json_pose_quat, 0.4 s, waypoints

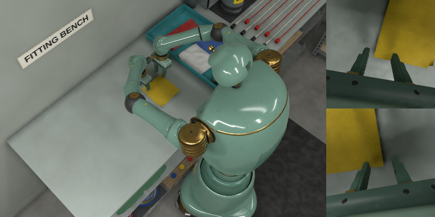R 600 -86 792, -6 14 -99, 100 -1 -6, 45. L 601 34 794, -7 -10 -99, -100 1 7, 45. Base. Camera -161 704 2330, 34 -36 -87, -72 -69 1
{"right": {"position": [0.600, -0.086, 0.792], "rotation": [0.072, -0.710, -0.700, -0.027], "gripper": 0.045}, "left": {"position": [0.601, 0.034, 0.794], "rotation": [0.062, 0.705, -0.707, 0.011], "gripper": 0.045}, "base": [0.000, 0.000, 0.000]}

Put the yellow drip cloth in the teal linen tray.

{"right": {"position": [0.600, -0.086, 0.774], "rotation": [0.071, -0.710, -0.700, -0.026]}, "left": {"position": [0.602, 0.027, 0.774], "rotation": [0.058, 0.703, -0.708, 0.014]}}
